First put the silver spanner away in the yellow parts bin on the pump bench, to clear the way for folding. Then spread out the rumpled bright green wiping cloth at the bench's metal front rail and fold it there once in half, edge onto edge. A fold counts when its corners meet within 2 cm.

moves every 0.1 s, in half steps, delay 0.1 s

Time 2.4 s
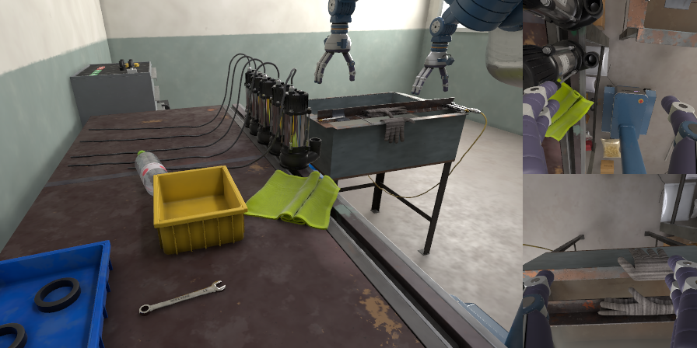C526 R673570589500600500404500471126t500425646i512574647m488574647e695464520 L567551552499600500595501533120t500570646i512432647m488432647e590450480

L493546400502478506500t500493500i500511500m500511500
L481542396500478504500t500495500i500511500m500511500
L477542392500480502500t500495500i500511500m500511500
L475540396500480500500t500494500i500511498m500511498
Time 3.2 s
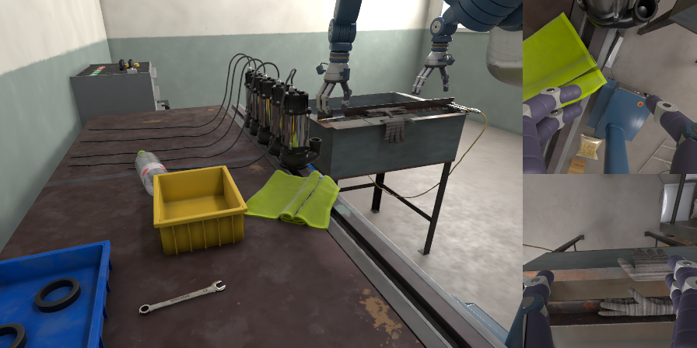C526 R674570589500600500404500471126t500425646i512574647m488574647e695464520 L558571511498600501578501563068t500549645i512463638m488463638e570443463

L394538447500466504500t500491492i500511495m500511495
L392534449498468508500t500490488i500508498m500508498
L396532447498470510500t500489489
L396532443498472510500t500490492
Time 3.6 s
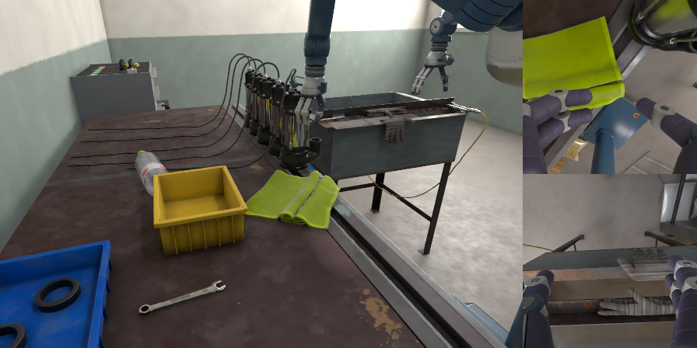C526 R673570589500600500404500471126t500425646i512574647m488574647e695464520 L537579502497600501561501579044t500536635i512475631m488475631e549453450

L399530441498474508500t500493496i500501500m500501500
L401530435498474508500t500494499
L401528431498474508500t500505503
L403526429498474508500t500497500
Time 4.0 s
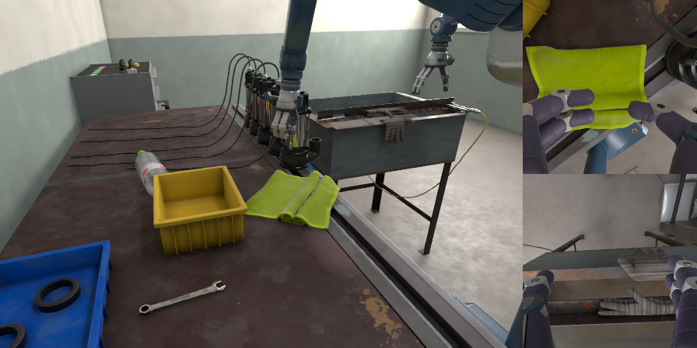C526 R674570589500600500404500471126t500425646i512574647m488574647e695464520 L517587493493600501545503589033t500527629i512477630m488477630e537465438

L405522427498476508500
L407518425498476508500
L407512423498476508500
L409508421500476508500t500499500
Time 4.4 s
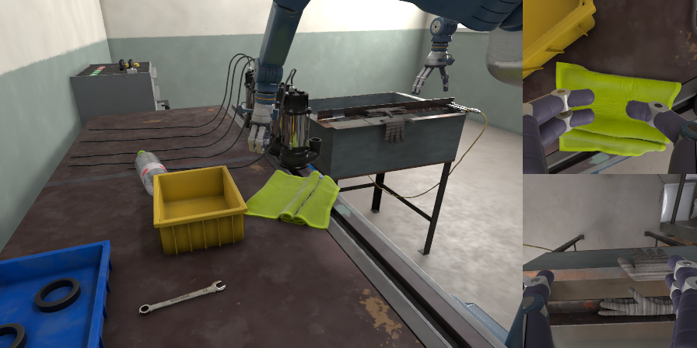C526 R674570589500600500404500471126t500425646i512574647m488574647e695464520 L497594480489599499529504596031t500525629i512477630m488477630e532475428

L411502421500476508500
L411498417500476506500
L419496413500478506500
L429500409500478506500
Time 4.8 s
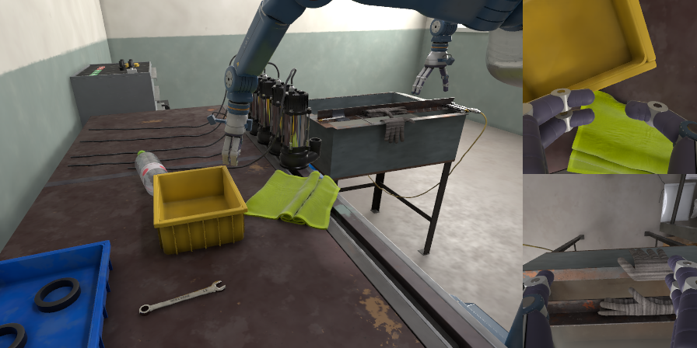C526 R674570589500600500404500471126t500425646i512574647m488574647e695464520 L477596466486599498512504599031t500524629i512477630m488477630e530482422

L441506401498480506500
L449508398496482504500
L453504394496482504500
L451498396498484508500
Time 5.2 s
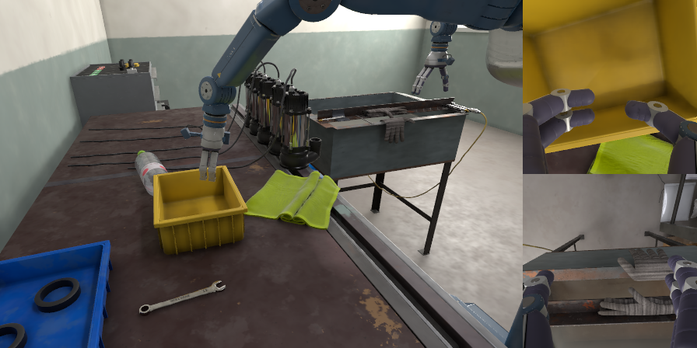C526 R674570589500600500404500471126t500425646i512574647m488574647e695464520 L463600447484599495498505600031t500524629i512477630m488477630e529488418

L445490398498484512500
L441480405498484514500
L437472411500484520500
L435470415500484524500
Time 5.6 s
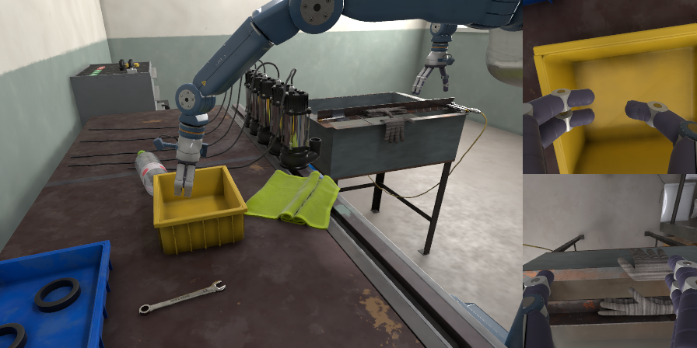C526 R674570589500600500404500471126t500425646i512574647m488574647e695464520 L449599427477597492486505599031t500524629i512477630m488477630e528495415

L447476410500486524500
L459486404498486522500
L473498392496484522500
L487508390494486520500
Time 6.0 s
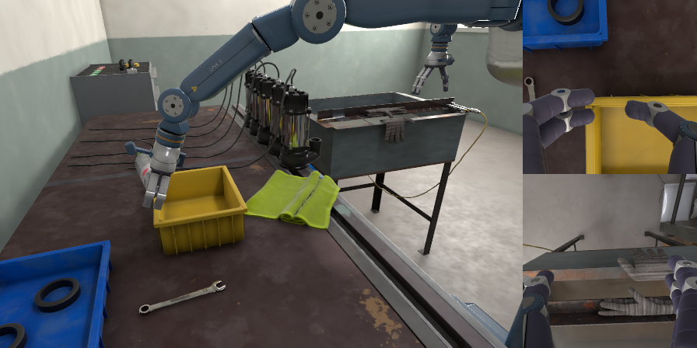C526 R674570589500600500404500471126t500425646i512574647m488574647e695464520 L436596408463592488475503597031t500524629i512477630m488477630e529500412

L505516388492488512500
L521524394490488506500
L539536408492488498500
L557546418496490492500
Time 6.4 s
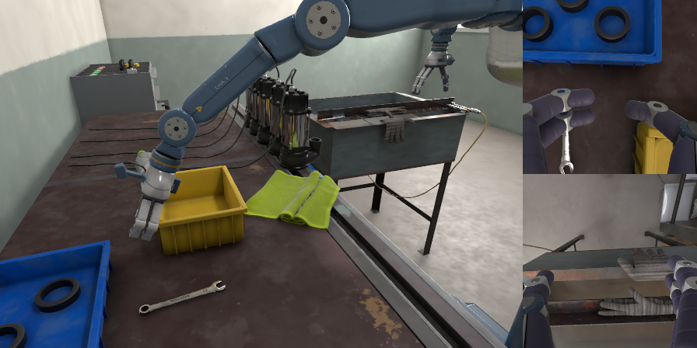C526 R674570589500600500404500471126t500425646i512574647m488574647e695464520 L438601386457588479466506594031t500524629i512477630m488477630e529505408

L573556443502492488500
L578562461506490486500
L576560473510490486500
L566552479512492490500
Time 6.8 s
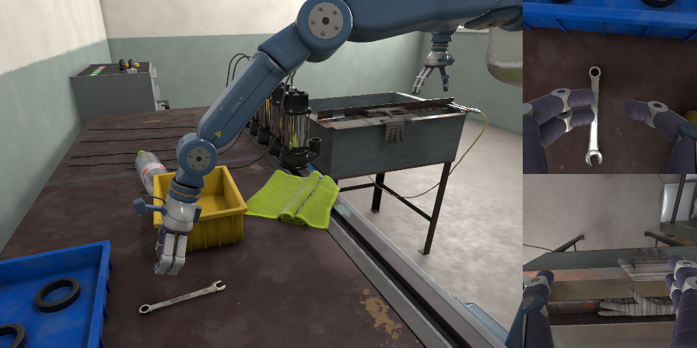C526 R674570588500600500404500471126t500425646i512574647m488574647e695464520 L453614375467592478461508592031t500524629i512477630m488477630e530507405

L548538480510494496500
L532524482506496498500
L516512488
L504506492502498500500
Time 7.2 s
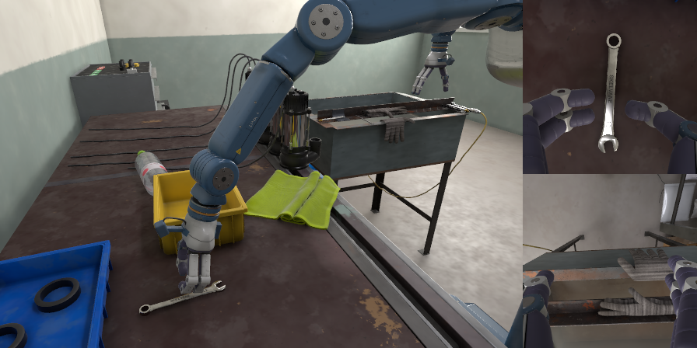C526 R674570589500600500404500471126t500425646i512574647m488574647e695464520 L462620372470594482457504590031t500524629i512477630m488477630e530508405

hold
hold
hold
hold
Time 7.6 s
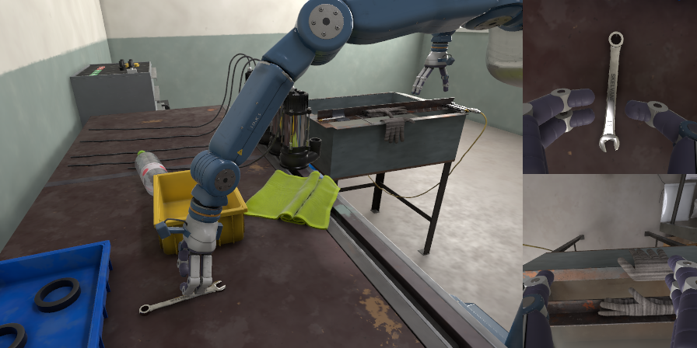C526 R674570589500600500404500471126t500425646i512574647m488574647e695464520 L462620372470594482457504590031t500524629i512477630m488477630e530508404

hold
L498504494
hold
hold
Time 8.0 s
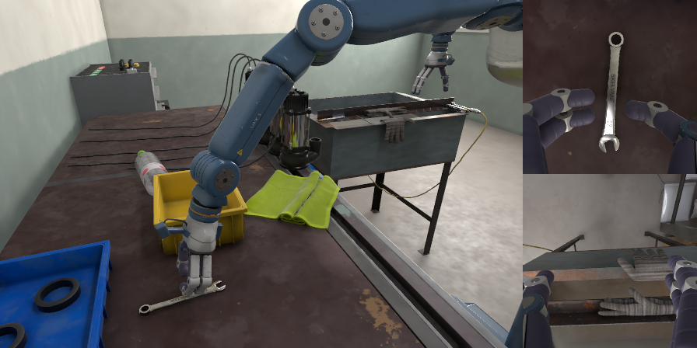C526 R674570589500600500404500471126t500425646i512574647m488574647e695464520 L462620372470594482457504590031t500524629i512477630m488477630e530508405

hold
hold
R502508494e494566518 L500514494e500526520
R502522494e494580518 L500530494e500540520
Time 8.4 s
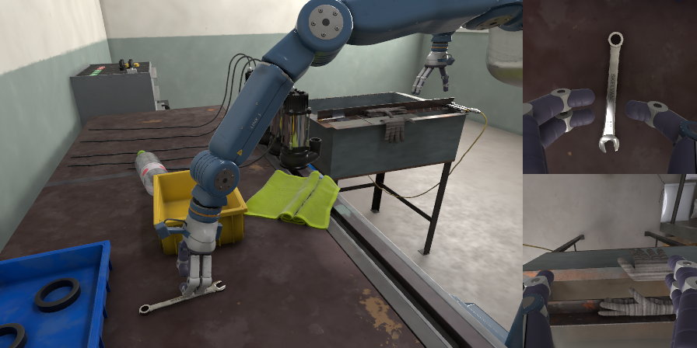C526 R674570589500600500404500471126t500425646i512574647m488574647e695464520 L462621372470594482457504590031t500524629i512477630m488477630e530508405

R500534496e494592518 L498540494e500552520
R500530496e494588518 L498538494e500548518
R502518494e494576518 L498526494e500536518
R502504494 Le500522518
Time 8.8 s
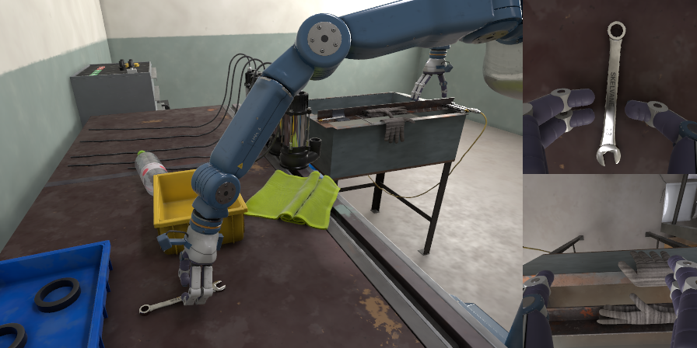C526 R673577589500600500404500471126t500425646i512574647m488574647e695471520 L462628372471594482457504590031t500524629i512477630m488477630e530515405

L500502494
hold
hold
Lt500499500i500501500m500501500
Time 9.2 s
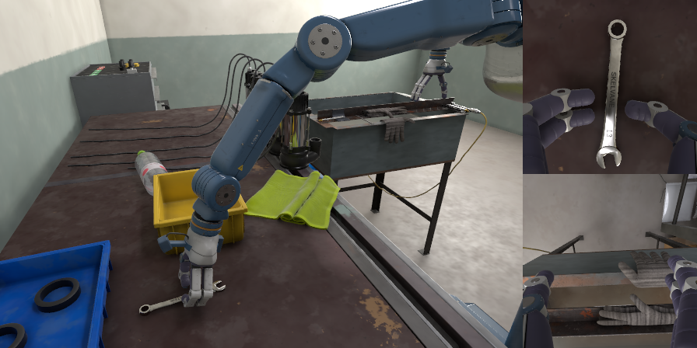C526 R674577589500600500404500471126t500425646i512574647m488574647e695472520 L462628372470594482457504590031t500524629i512477630m488477630e530516405

L496506494502500498500
L494508494504498494500t500495498i500504499m500504499
L492512492504498494500t500498499i500502500m500502500
L494518496504500494500t500495498i500504499m500504499
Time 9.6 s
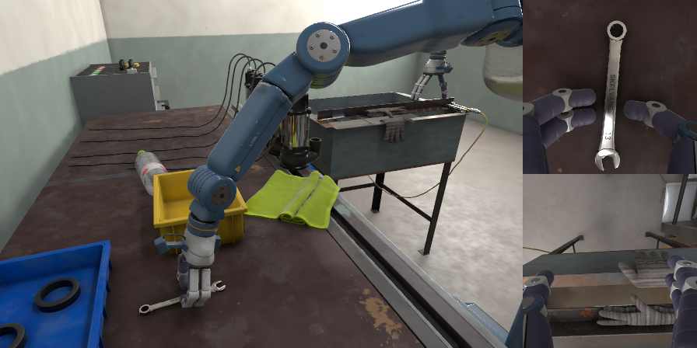C526 R673577589500600500404500471126t500425646i512574647m488574647e695472520 L461628372473595483456503590026t500522629i512479630m488479630e531519406

L496522496504502494500t500501501i500499501m500499501
L502520496504502496500
L504514496502502498500
L504512498i500499500
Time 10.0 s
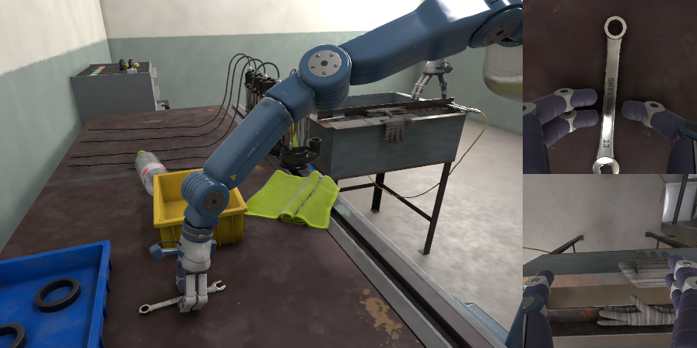C526 R674577589500600500404500471126t500425646i512574647m488574647e695472520 L461631371476596486457502590024t500521629i512479631m488481628e534529406

Lt500501501m500496504
Lt500502501m500495504
Lt500496501i500505500m500501504
Lm500502503
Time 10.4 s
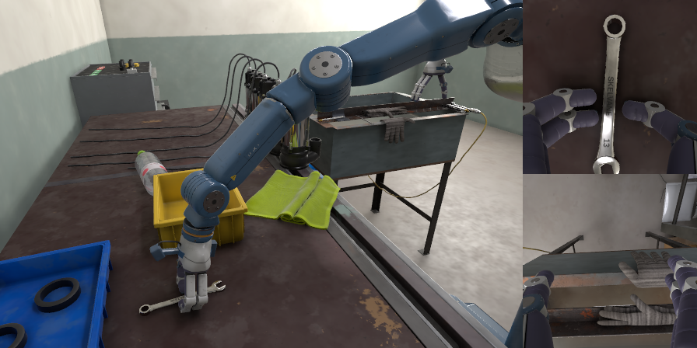C526 R674577589500600500404500471126t500425646i512574647m488574647e695472520 L461631372476596486457503590024t500521629i512478631m488481628e534530406

L502510496i500505500
Lt500497501i500505500m500503503
Lt500497500i500505500
Li500505500m500502502
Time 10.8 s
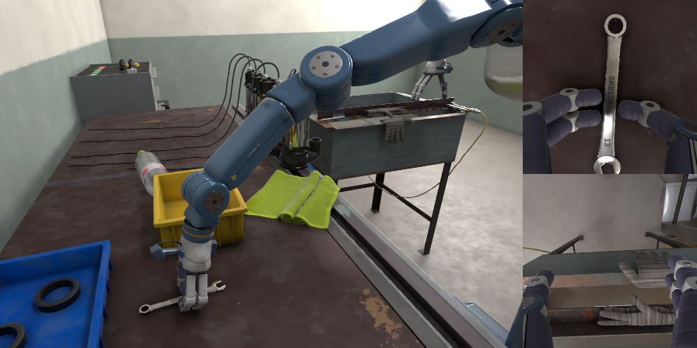C526 R674577589500600500404500471126t500425646i512574647m488574647e695472520 L461631371476596486457503590015t500517629i512485631m488484628e534529406

Lt500497500i500505500m500502502
Lt500497500i500505500m500502502
Lt500497501i500505500
Lt500502501i500500499m500502503
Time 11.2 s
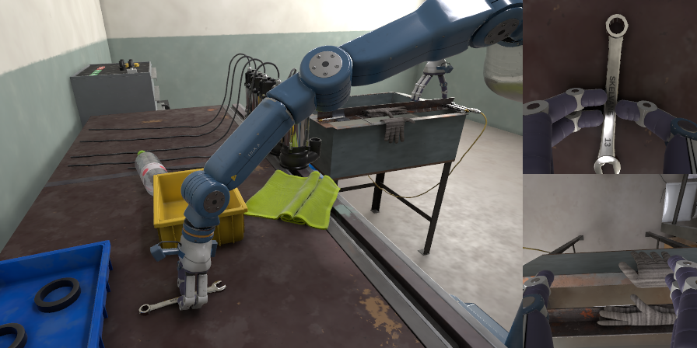C526 R674577589500600500404500471126t500425646i512574647m488574647e695472520 L461631371476596486457503590009t500514629i512489631m488486628e534529406

Lt500502500i500500499
Lt500498498i500504497m500500501
Lt500496498
hold
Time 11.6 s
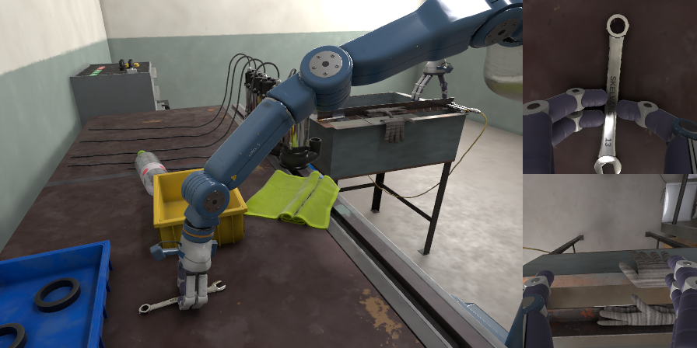C526 R674577589500600500404500471126t500425646i512574647m488574647e695472520 L461631371476596486457503590009t500515629i512489631m488487628e534529406

Li500504499
Li500505498
Lt500496499i500506498m500501502
Lt500496498i500506497m500501501
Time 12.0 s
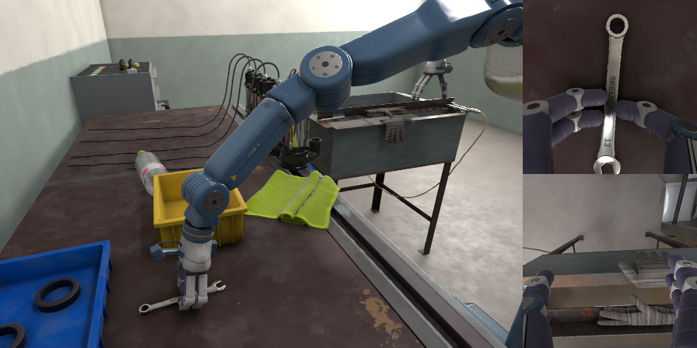C526 R674577589500600500404500471126t500425646i512574647m488574647e695472520 L461631371476596486457503590009t500514629i512489631m488486628e534530406

hold
L500508498t500495498i500507497m500502501
L500506498
L500502498t500494497i500508496
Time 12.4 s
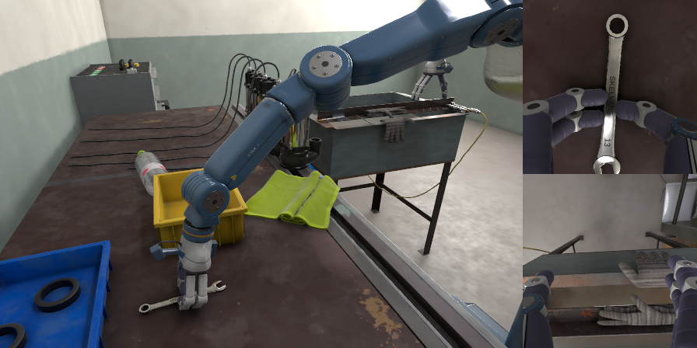C526 R674577589500600500404500471126t500425646i512574647m488574647e695472520 L461631372476596486457503590009t500514629i512489631m488487628e534529406

Li500509495m500503500
L500502496t500493496i500510494
hold
Lt500492496i500511494m500504499
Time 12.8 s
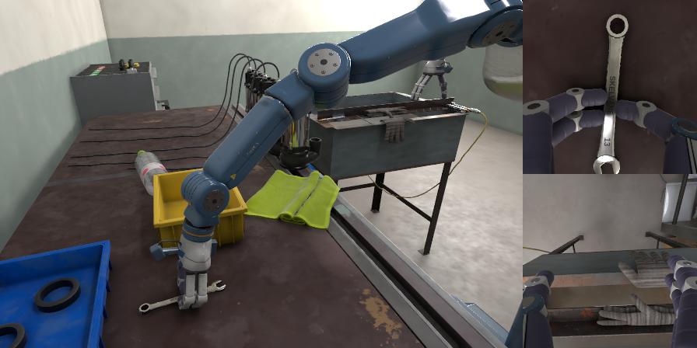C526 R673577589500600500404500471126t500425646i512574647m488574647e695472520 L461631372476596486457503590008t500513629i512489631m488487628e533528407

Lt500491495m500505499
Li500512493
Lt500490494
Lt500489494i500513492m500506498
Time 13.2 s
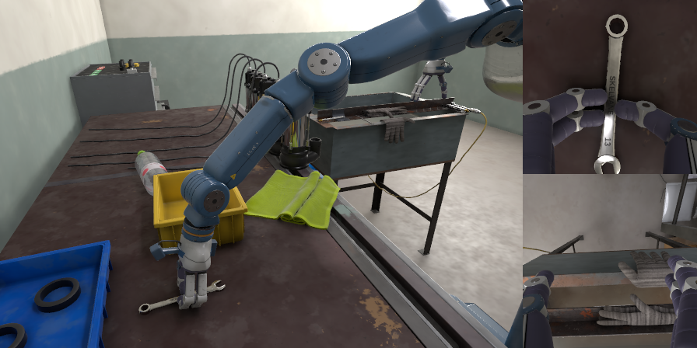C526 R673577589500600500404500471126t500425646i512574647m488574647e695472520 L461631372476596486457503590008t500513629i512489632m488488628e533528407

hold
hold
hold
L502504494
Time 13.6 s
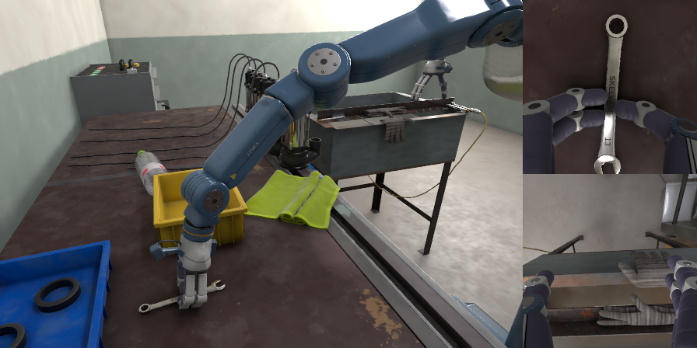C526 R673577589500600500404500471126t500425646i512574647m488574647e695472520 L461631372476596486457503590008t500513630i512489632m488488629e533528407

Lt500488493i500514491
L502504494
hold
Li500515490m500507497
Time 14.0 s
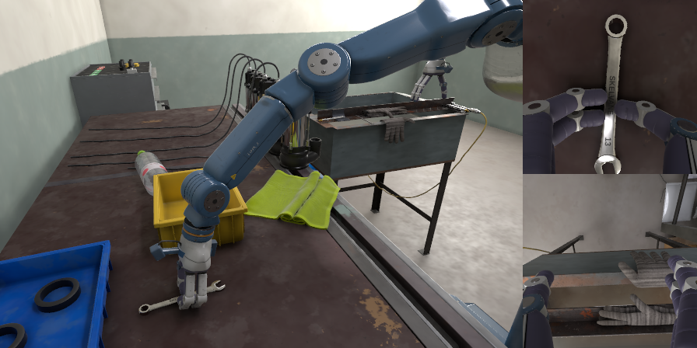C526 R673577589500600500404500471126t500425646i512574647m488574647e695472520 L461631372476596486457502590008t500513630i512489632m488488629e533528407

Lt500486491i500516489m500508496
R502492494e494548518 L502500494t500485490i500517488m500509496e502504510
R502480494e494536518 L502486494t500484490e502490510
R502466494e494522518 L502470496t500485491i500517489e502474510
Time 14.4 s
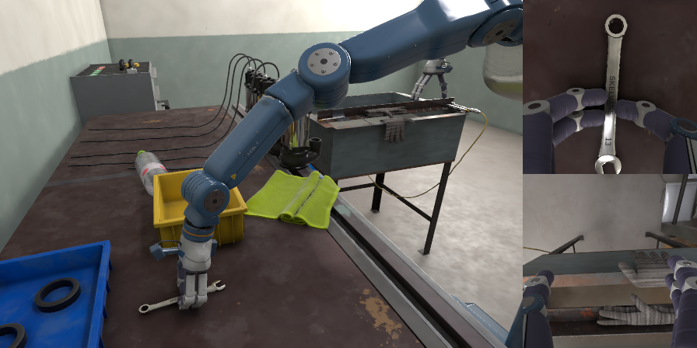C526 R674577589500600500404500471126t500425646i512574647m488574647e695471520 L461631371476596486457503590008t500513630i512489632m488488629e533528407

R502460494e494516518 L502464496t500488493i500514491m500506497e502468510
R504470492e494524518 L504472496e502476510
R504486492 L502486496t500486490i500515490m500506497
R502496494 Lt500484488i500516489m500507496
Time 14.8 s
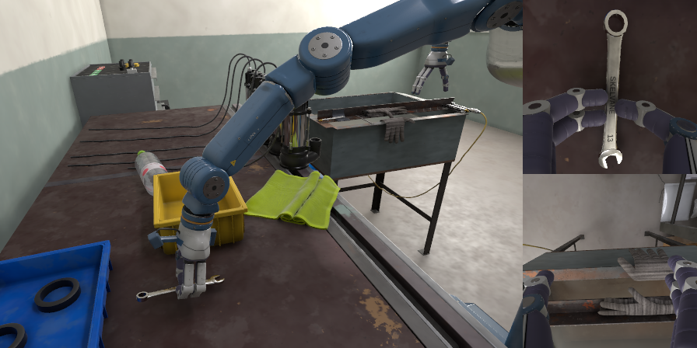C526 R674570589500600500404500471126t500425646i512574647m488574647e695464520 L461623371476596486457503590007t500514631i512490631m488489629e533521407

Lt500483487i500517489m500508496
L502502496
hold
L502500496t500482486
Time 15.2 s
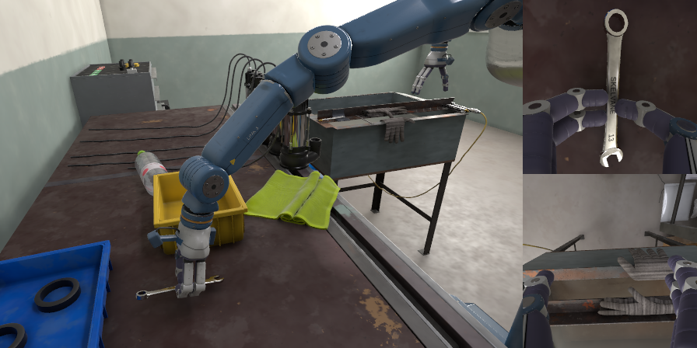C526 R673570589500600500404500471126t500425646i512574647m488574647e695464520 L461624371476596486457503590007t500514631i512490631m488490629e533520407

L494490504500502498500
L486478516500504498500
L478466524500508498500
L472456530498510498500
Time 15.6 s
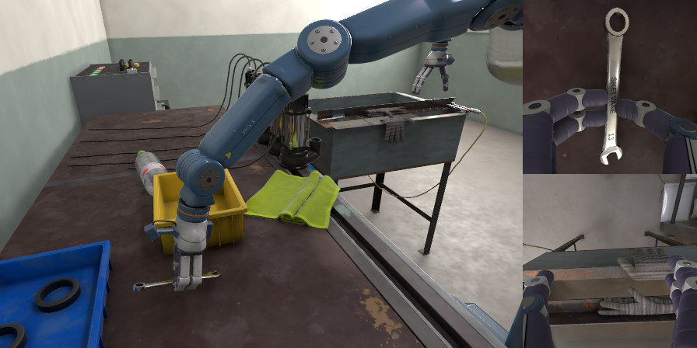C526 R673570589500600500404500471126t500425646i512574647m488574647e695464520 L459621373476596486459503591007t500514632i512490630m488490628e532518407

L472452530496510496500t500482485i500516491
L474452524494512496500
L478456518490516496500
L482460516486518496500
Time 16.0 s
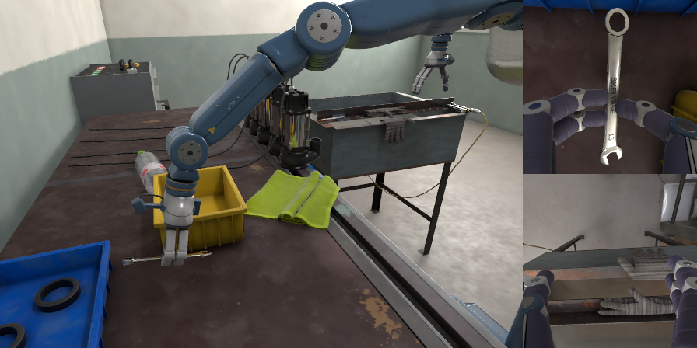C526 R673570589500600500404500471126t500425646i512574647m488574647e695464520 L453611380478596485467507594007t500514632i512490630m488490628e531511407

L482462520484522496500
L480460528484524496500
L476454550490526498500
L473452574500524500500
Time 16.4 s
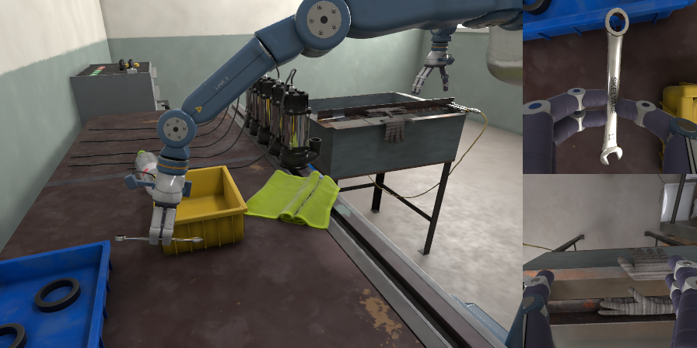C526 R673570589500600500404500471126t500425646i512574647m488574647e695464520 L448603386477595478483518597007t500514632i512490630m488490628e530506407

L479456592508522500500
L487464602512518498500
L499470604516516498500
L509474610516516496500t500482484i500515492m500507497
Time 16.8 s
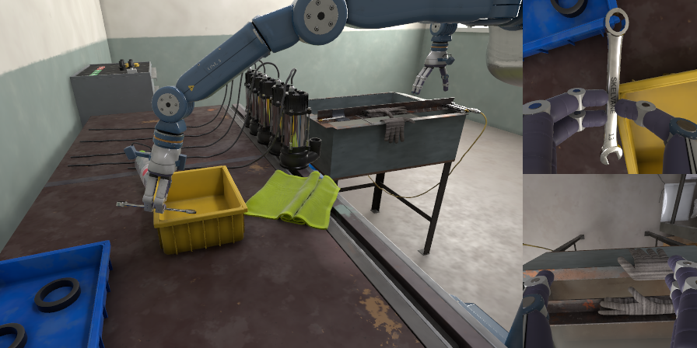C526 R673570589500600500404500471126t500425646i512574647m488574647e695464520 L442596406475596487497513599007t500514632i512490630m488490628e529501411

L519476608516516494500
L531482602514516492500
L545490596512518490500
L555498584510518486500
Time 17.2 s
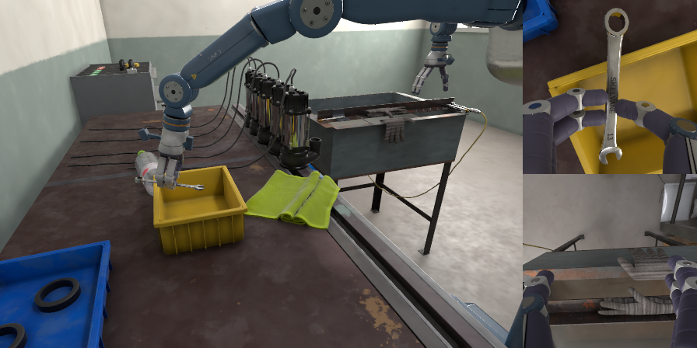C526 R673570589500600500404500471126t500425646i512574647m488574647e695464520 L445593430479598500510502600007t500513631i512490631m488489630e528497416

L555500558506516486500
L548502534504510490500t500483486i500517489m500509494
L532496514502506494500
hold
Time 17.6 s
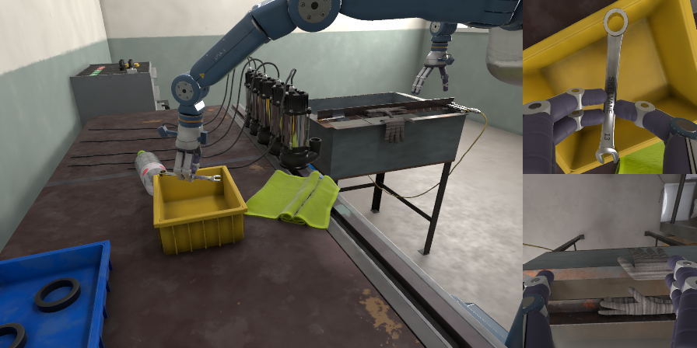C526 R673570589500600500404500471126t500425646i512574647m488574647e695464520 L454596443488599505519497598007t500512629i512489633m488488631e528494420

Lm500511493
hold
hold
hold
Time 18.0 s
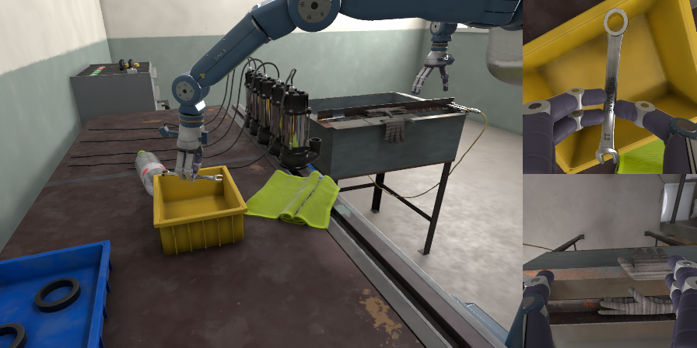C526 R673570589500600500404500471126t500425646i512574647m488574647e695464520 L454596443489599506520497598007t500512629i512489633m488487631e529494420

L510488492t500484488i500518488m500511492
L512486494
hold
hold
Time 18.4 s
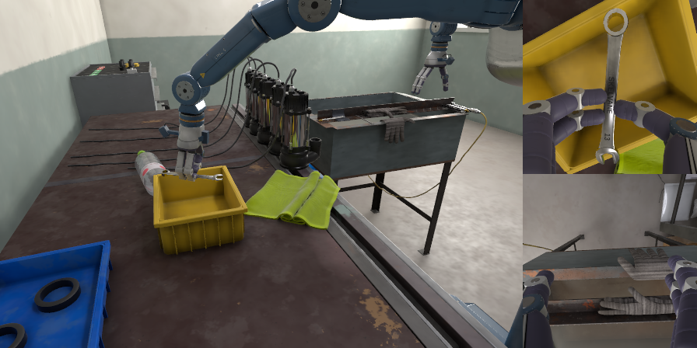C526 R673570589500600500404500471126t500425646i512574647m488574647e695464520 L455595443489599506520497598007t500512629i512489633m488488631e528494419

hold
L512502492502506502500
L516516492502514504500
L516532490502524506500
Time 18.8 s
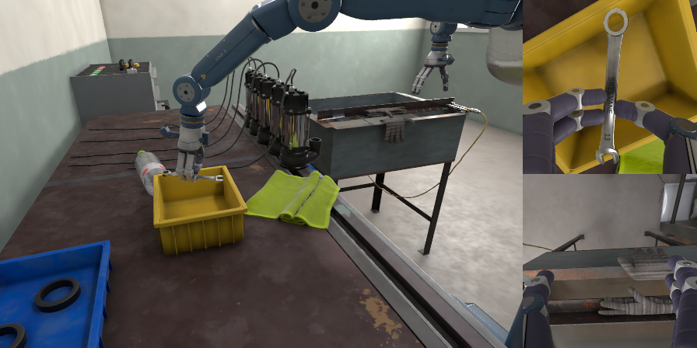C526 R673570589500600500404500471126t500425646i512574647m488574647e695464520 L455597443489599507523496597007t500512629i512489633m488488631e528494419

L514542488504528508500
L514550482504524510500t500485489i500518487
L512554478504516512500
L516558476
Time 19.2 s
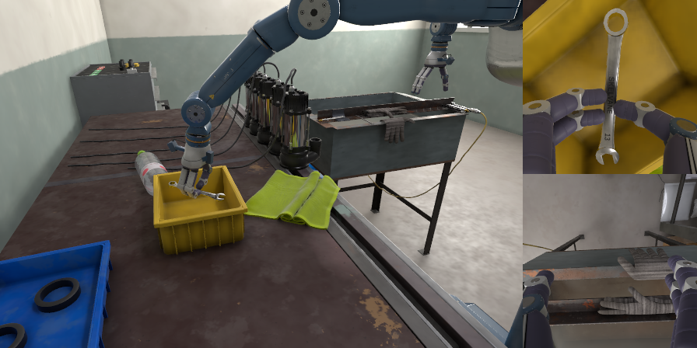C526 R673570589500600500404500471126t500425646i512574647m488574647e695464520 L456608441484598511540496592007t500513630i512489633m488488630e529499421

L522558478502502506500
L518550488500500506500
L510538494498498506500
L508530498498498508500
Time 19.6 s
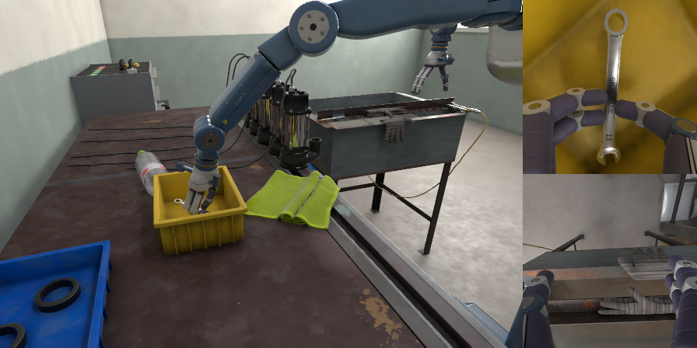C526 R673569589500600500404500471126t500425646i512574647m488574647e695464520 L459621438480597512542498591007t500513630i512489632m488488629e530507426

L508526498498500508500t500485489i500516490m500509494
L504524496498500508500t500488492i500513492m500506496
L504520496498500506500t500487491i500515491m500508495
L506510496500500504500t500485489i500516490m500509495
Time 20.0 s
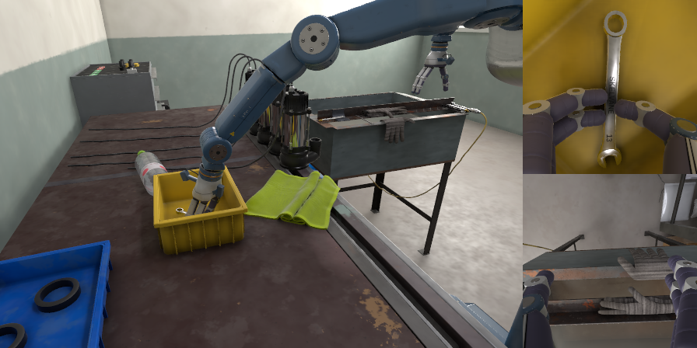C526 R673570589500600500404500471126t500425646i512574647m488574647e695464520 L459627438476597510542501591007t500513630i512489632m488489629e532514429

Lt500483488i500517489m500510495
L506496496500500502500
hold
hold
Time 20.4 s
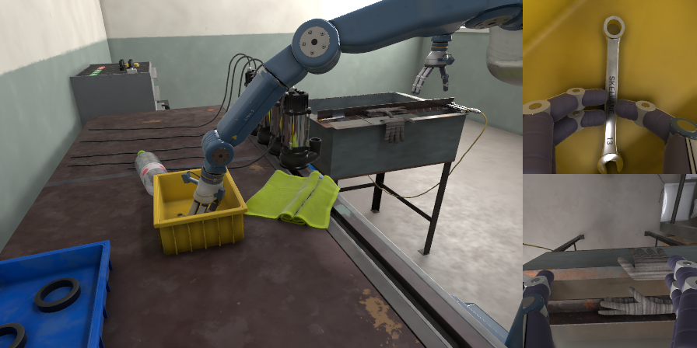C526 R674570589500600500404500471126t500425646i512574647m488574647e695464520 L459629438474596509542502591007t500513631i512489632m488489629e533516430

Lt500487491i500513492m500507496
Lt500495498i500505498m500503499
Lt500501500i500499500m500499500
Lt500504500i500497500m500497500
